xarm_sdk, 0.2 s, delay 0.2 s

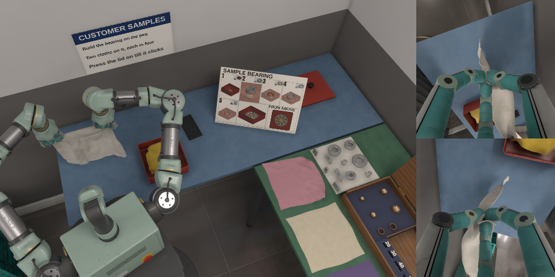R 492 -215 295, 20 -5 -98, -79 58 -19, 2, tips 0 -11 144, 8 3 143, -7 4 142. L 553 -1 300, 20 -6 -98, 98 -6 20, 2, tips 0 10 144, 7 -3 143, -8 -4 143. Base. Camera -461 -34 1560, 43 -32 -84, -59 -81 1
right.set_servo_cartesian([491.7, -214.9, 295.0, -168.9, 4.1, -125.3])
right.set_gripper_position(11)
right.move_thumb(0.0, -10.9, 144.0)
right.move_index(8.1, 2.6, 142.8)
right.move_middle(-6.6, 3.5, 141.6)
left.set_servo_cartesian([552.8, -0.7, 300.2, 168.5, 2.5, 86.1])
left.set_gripper_position(12)
left.move_thumb(0.0, 10.0, 143.7)
left.move_index(7.4, -3.2, 143.3)
left.move_middle(-8.0, -3.9, 143.0)
base.move(0.0, 0.0, 0.0)

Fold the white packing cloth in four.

right.set_servo_cartesian([490.5, -220.3, 295.5, -168.9, 4.1, -125.3])
right.set_gripper_position(0)
right.move_thumb(0.0, 2.4, 136.4)
right.move_index(-8.9, -5.1, 131.6)
right.move_middle(8.0, -5.0, 131.8)
left.set_servo_cartesian([552.9, -0.5, 300.1, 168.4, 2.5, 86.0])
left.set_gripper_position(4)
left.move_thumb(0.0, -2.1, 136.3)
left.move_index(-9.5, 5.8, 131.8)
left.move_middle(9.0, 5.6, 130.9)
base.move(0.1, 0.1, 0.0)
